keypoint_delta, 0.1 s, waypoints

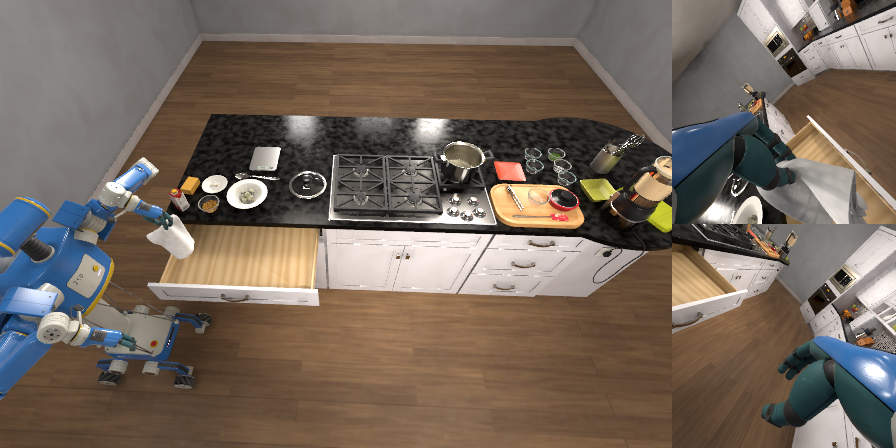R -751 1172 370, 0 100 -1, 100 0 -5, 50, tips 15 14 124, 21 79 125, 4 79 125. L -714 1092 828, 17 98 -1, -98 17 4, 5, tips 7 -33 125, 21 -50 125, 4 -55 126. Base. Camera 2349, -1 79 61, 100 1 0

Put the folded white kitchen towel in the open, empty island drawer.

R499501497495499501504499501t500500500i500499500m500499500 L500499496504500501495501502t509484496i499506497m501507498 B500500500
